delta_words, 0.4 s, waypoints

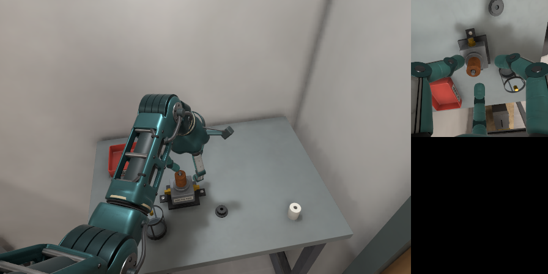R -47 563 457, 1 100 0, -52 0 -86, 51, tips 0 -33 152, 29 17 152, -29 17 153. Base. Camera 716, -1 71 71, 100 1 0

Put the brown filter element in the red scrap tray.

R left 29 down 50 away 13 ccw 3 close 1t500500500i500500500m500500500 B500500500
